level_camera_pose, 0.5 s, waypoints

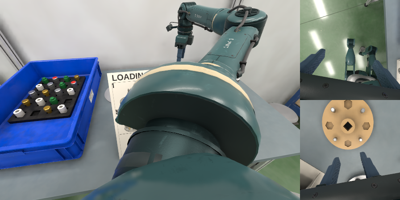R 162 303 670, 1 100 1, 45 -2 89, 46. L -376 67 -194, 0 100 0, 31 0 95, 110. Base. Head -72 42. Camera 475, 0 67 74, 100 0 0
R540576418501600501545498589046 L406517202500600500531500595110 B500500500 E500500

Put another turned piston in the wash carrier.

B635528655 E501500
